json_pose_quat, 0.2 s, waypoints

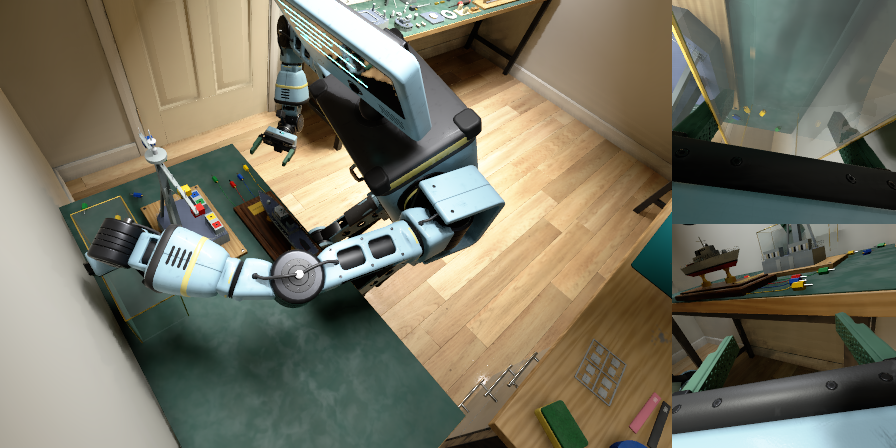R 259 -346 -19, 68 73 0, 73 -68 1, 108. L 707 18 126, 12 -45 -88, 97 26 0, 106. Base. Camera 568 538 889, -36 -48 -80, -90 41 17
{"right": {"position": [0.259, -0.346, -0.019], "rotation": [0.279, -0.647, -0.283, -0.651], "gripper": 0.108}, "left": {"position": [0.707, 0.018, 0.126], "rotation": [0.190, 0.592, 0.769, -0.146], "gripper": 0.106}, "base": [0.000, 0.000, 0.000]}

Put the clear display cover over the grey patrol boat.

{"left": {"position": [0.698, 0.037, 0.140], "rotation": [0.191, 0.591, 0.770, -0.147], "gripper": 0.096}}
